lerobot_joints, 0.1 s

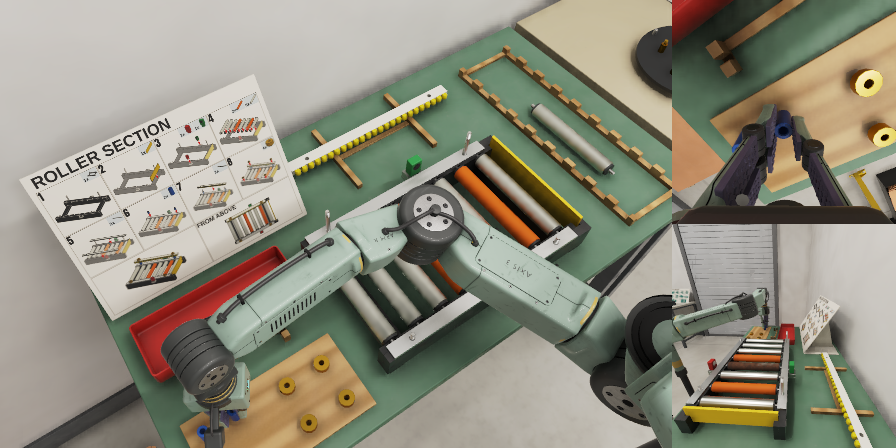R joints -18 103 -90 78 103 -93 126, 541 502 898, 0 0 -100, -50 -87 0, 15. Torso joints 620. Base. Camera 236 486 1815, 46 -29 -84, -55 -84 -2
{"j1.pos": -18.0, "j2.pos": 102.7, "j3.pos": -89.8, "j4.pos": 78.3, "j5.pos": 102.6, "j6.pos": -92.9, "j7.pos": 126.3, "grip.pos": 13, "t1.pos": 620.4, "forward.pos": 0.0, "left.pos": 0.0, "turn_left.pos": 0.0}

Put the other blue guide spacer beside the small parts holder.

{"j1.pos": -18.0, "j2.pos": 102.4, "j3.pos": -89.9, "j4.pos": 78.5, "j5.pos": 102.3, "j6.pos": -92.7, "j7.pos": 126.4, "grip.pos": 6, "t1.pos": 620.4, "forward.pos": 0.0, "left.pos": -0.1, "turn_left.pos": 0.0}
